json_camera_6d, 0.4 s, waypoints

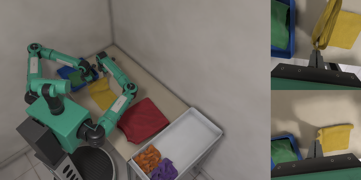R -251 -123 1850, 1 62 78, 61 62 -49, 2. L -382 -48 1813, 0 62 79, 63 61 -48, 2. Base. Camera 1543, 0 -61 -79
{"right": {"position": [-0.251, -0.123, 1.850], "rotation": [0.790, -0.486, 0.375, 0.613, 0.616, -0.495], "gripper": 0.002}, "left": {"position": [-0.382, -0.048, 1.813], "rotation": [0.776, -0.494, 0.393, 0.631, 0.612, -0.477], "gripper": 0.002}, "base": [0.000, 0.000, 0.000]}

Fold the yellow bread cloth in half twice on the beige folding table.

{"right": {"position": [-0.232, -0.102, 1.836], "rotation": [0.775, -0.500, 0.386, 0.632, 0.604, -0.486], "gripper": 0.000}, "left": {"position": [-0.363, -0.026, 1.802], "rotation": [0.815, -0.453, 0.362, 0.580, 0.642, -0.502], "gripper": 0.000}, "base": [0.000, 0.000, -0.001]}
